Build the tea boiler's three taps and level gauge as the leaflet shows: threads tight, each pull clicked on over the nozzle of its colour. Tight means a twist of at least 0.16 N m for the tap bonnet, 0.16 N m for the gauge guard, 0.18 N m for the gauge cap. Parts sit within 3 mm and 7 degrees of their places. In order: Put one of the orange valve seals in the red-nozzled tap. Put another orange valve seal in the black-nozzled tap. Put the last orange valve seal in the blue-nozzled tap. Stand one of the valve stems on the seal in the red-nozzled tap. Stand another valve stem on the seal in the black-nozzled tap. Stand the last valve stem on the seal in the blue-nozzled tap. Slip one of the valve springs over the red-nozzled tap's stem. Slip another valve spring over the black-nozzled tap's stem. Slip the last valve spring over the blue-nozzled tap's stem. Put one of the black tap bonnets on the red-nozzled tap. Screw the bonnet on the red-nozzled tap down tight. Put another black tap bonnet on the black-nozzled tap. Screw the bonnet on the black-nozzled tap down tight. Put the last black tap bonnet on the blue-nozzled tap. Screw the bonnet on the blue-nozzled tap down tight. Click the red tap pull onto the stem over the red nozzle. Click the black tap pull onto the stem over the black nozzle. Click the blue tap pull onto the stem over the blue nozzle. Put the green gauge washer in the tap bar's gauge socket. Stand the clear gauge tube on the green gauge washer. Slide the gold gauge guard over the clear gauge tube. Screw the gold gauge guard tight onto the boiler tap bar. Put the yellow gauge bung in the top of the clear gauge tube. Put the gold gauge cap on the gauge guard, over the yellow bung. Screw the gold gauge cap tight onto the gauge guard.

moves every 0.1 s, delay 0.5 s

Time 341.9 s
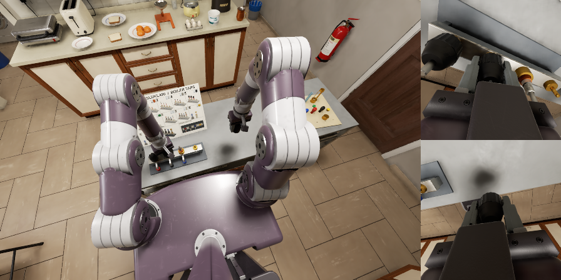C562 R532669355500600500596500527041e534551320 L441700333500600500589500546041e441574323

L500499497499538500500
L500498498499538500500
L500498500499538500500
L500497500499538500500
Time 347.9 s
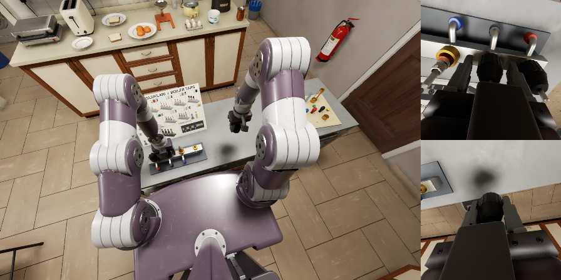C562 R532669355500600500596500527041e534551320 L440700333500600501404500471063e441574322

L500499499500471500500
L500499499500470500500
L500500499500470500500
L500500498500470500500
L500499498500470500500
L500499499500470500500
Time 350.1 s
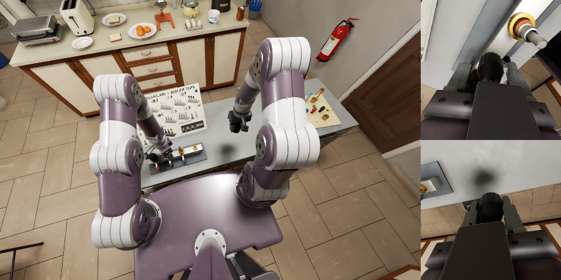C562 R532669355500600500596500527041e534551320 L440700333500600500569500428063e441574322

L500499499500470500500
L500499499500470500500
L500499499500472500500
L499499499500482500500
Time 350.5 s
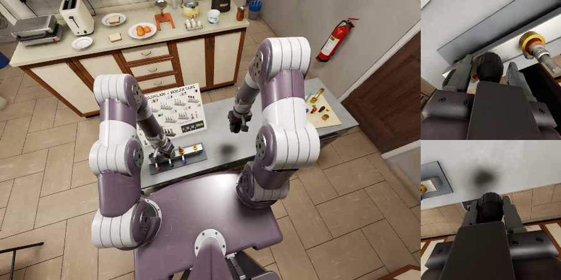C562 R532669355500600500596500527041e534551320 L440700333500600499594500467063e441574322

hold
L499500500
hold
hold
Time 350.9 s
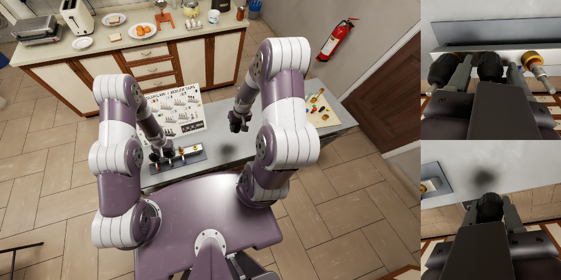C562 R532669355500600500596500527041e534551320 L441700333500600499599500513063e441574322

L500499499
hold
hold
L500499499500500500497
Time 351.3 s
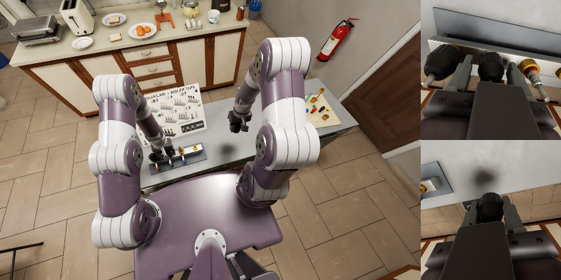C562 R532669355500600500596500527041e534551320 L440700333501600499596500529063e441574322

hold
hold
L500500499500500500497
hold
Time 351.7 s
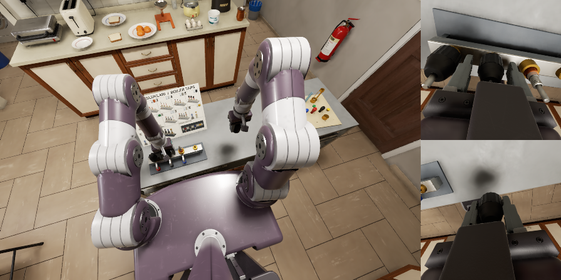C562 R532669355500600500596500527041e534551320 L440700333501600499596500528063e441574322

L500499499500500500497
hold
L500499499500500500497
hold
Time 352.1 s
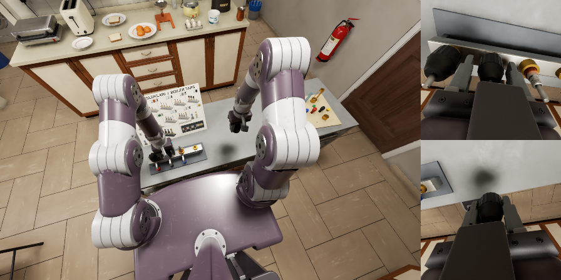C562 R532669355500600500596500527041e534551320 L440700333501600499596500528057e441574322

L500499499501500500497
hold
L500500498500500500497
hold
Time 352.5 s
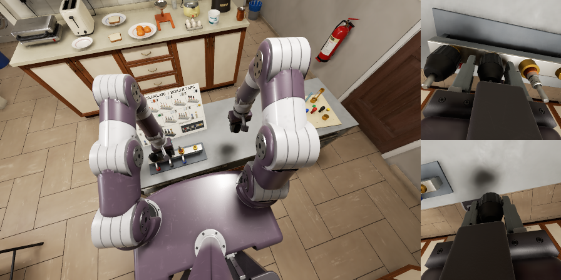C562 R532669355500600500596500527041e534551320 L440700333501600499596500529051e441574322

L500499499500500500497
hold
L499499499500500500497
hold
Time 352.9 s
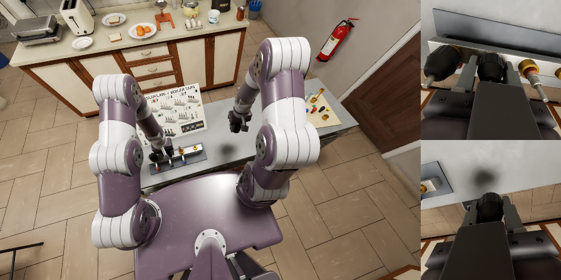C562 R532669355500600500596500527041e534551320 L440700333500600500596500529045e441574322

L500500499500500500497
hold
hold
hold
hold
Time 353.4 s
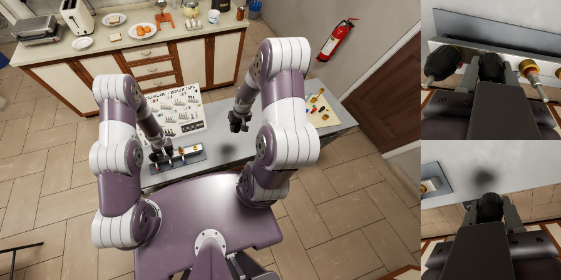C562 R532669355500600500596500527041e534551320 L440700333501600499596500529041e441574322

L500499499
hold
hold
hold
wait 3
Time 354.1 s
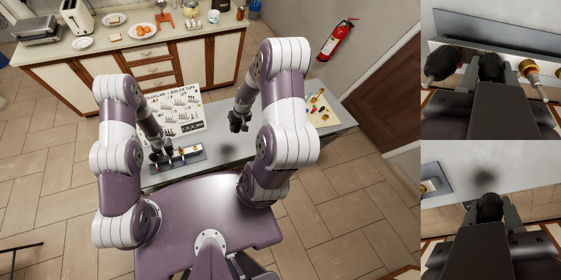C562 R532669355500600500596500527041e534551320 L440700333501600499596500529041e441574322

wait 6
L500499499500507500500
L500499499500523500500
L500499499500535500500
L500499499500539500500
L500499499500539500500
L500499499500539500500
L500499499500539500500
L499499499500539500500
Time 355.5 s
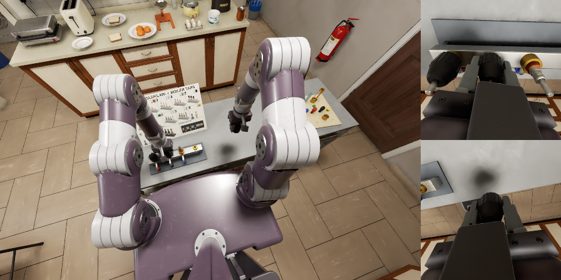C562 R532669355500600500596500527041e534551320 L440700333500600499600500506041e441574322

L499499499500539500500
L499499499500539500500
L499499500500539500500
L500499498500488500500
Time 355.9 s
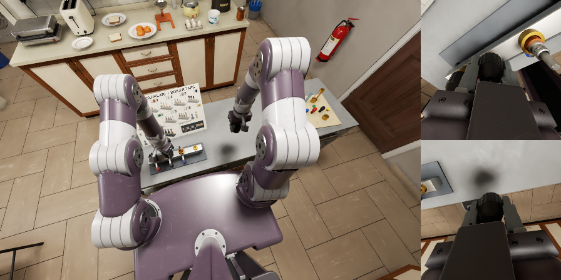C562 R532669355500600500596500527041e534551320 L440700333500600499586500449041e441574322

hold
hold
hold
hold
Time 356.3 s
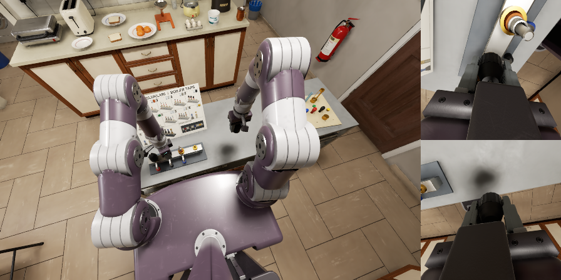C562 R532669355500600500596500527041e534551320 L440700333499600500543500410043e441574322

L500499498500500500521
hold
hold
L500500499
hold
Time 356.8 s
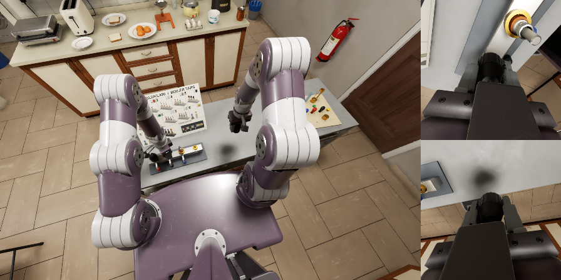C562 R532669355500600500596500527041e534551320 L440700333499600500557500418042e441574322

hold
hold
hold
hold
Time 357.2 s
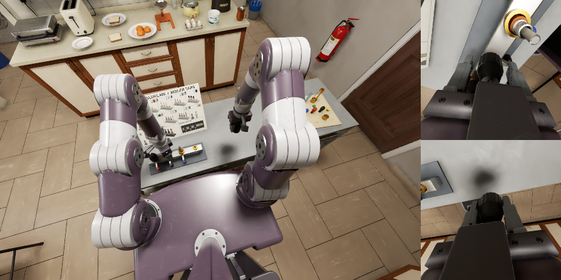C562 R532669355500600500596500527041e534551320 L440700333499600499557500418063e441574322

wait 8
L500499498500495500500
L500499498500483500500
L499500498500474500500
L499500499500470500500
L500499499500470500500
L500499499500470500500
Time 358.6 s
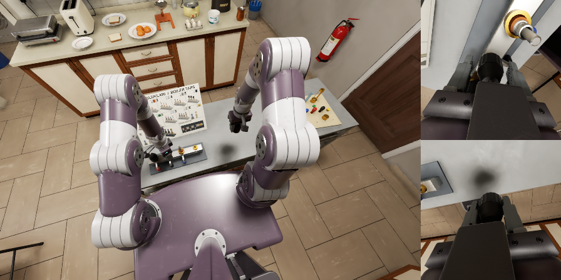C562 R532669355500600500596500527041e534551320 L440700333499600499558500419063e441574322

L500499499500470500500
L500499499500470500500
L500500499500470500500
L500500499500475500500
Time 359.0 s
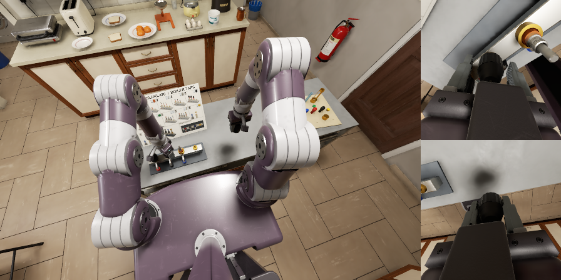C562 R532669355500600500596500527041e534551320 L440700333500600499585500447063e441574322

L500499499500487500500
hold
hold
hold
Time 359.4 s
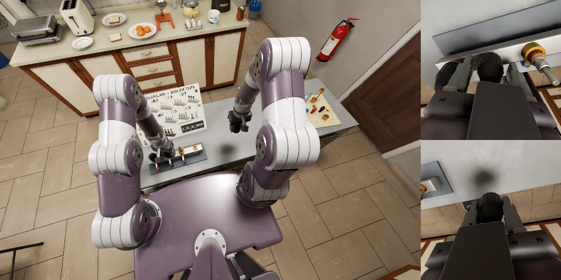C562 R532669355500600500596500527041e534551320 L440700333500600499600500491063e441574322

hold
hold
hold
L500499498500500500497
hold
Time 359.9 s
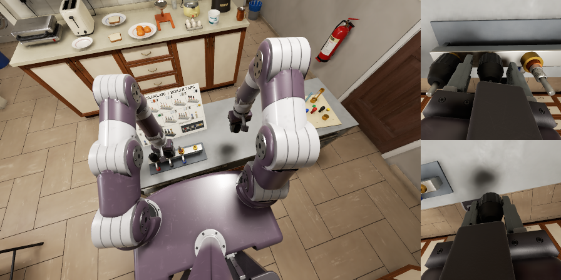C562 R532669355500600500596500527041e534551320 L440700333501600499600500509063e441574322

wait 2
L500500499501500500497
L500500499501500500497
L500499499500500500497
L500499499500500500497
L500499499500500500497
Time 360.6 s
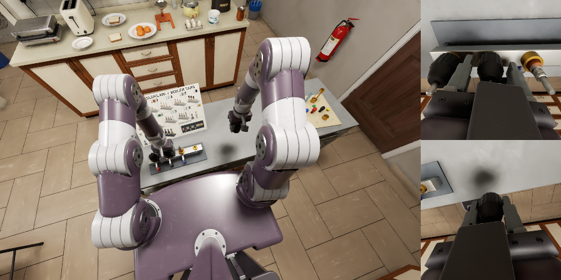C562 R532669355500600500596500527041e534551320 L440700333501600499600500509062e441574322

L500499499500500500497
L500499499500500500497
L500500499500500500497
L499500499500500500497
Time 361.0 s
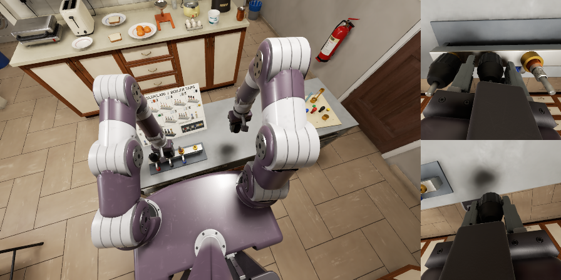C562 R532669355500600500596500527041e534551320 L441700333500600499600500509056e441574322

L499499499500500500497
L500499499500500500497
L500499499500500500497
L500499499500500500497
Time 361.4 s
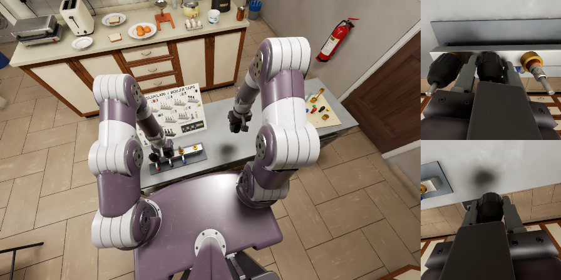C562 R532669355500600500596500527041e534551320 L441700333500600499600500509050e441574322

L500499499500500500497
L500499499500500500497
hold
L500499499500500500497
